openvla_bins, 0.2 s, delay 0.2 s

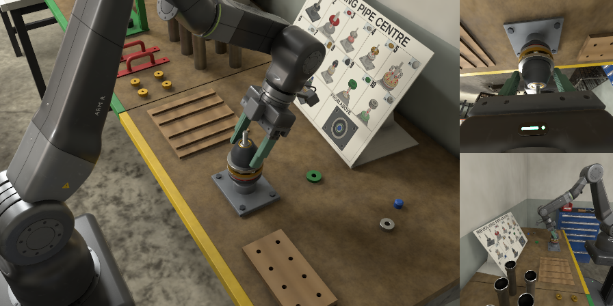R 33 -6 1006, -42 79 43, 48 60 -63, 69. Base. Camera 809, -2 -72 -69

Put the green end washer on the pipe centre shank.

144 118 129 130 129 127 161 128 128 128
